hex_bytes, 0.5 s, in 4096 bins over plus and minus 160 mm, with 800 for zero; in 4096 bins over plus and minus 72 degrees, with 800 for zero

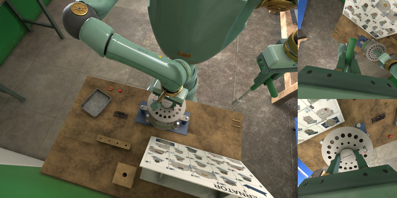R 74 614 262, 0 100 1, -90 -1 44, 44. L 317 402 238, 0 100 0, -100 0 -7, 14. Base. Camera 1574, 0 91 41, 100 0 0

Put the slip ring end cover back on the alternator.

7F47FD80C7FE7FB8017927FC80A806800800800FFF800800800
